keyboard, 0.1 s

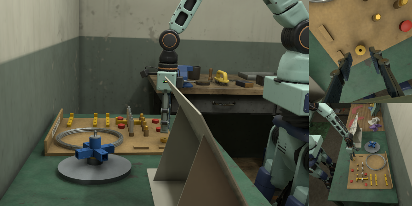R 48 326 1190, 0 100 0, 13 0 99, 46. Base. Camera 1249, 1 21 98, 100 -4 0

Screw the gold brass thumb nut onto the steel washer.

> f3 z3
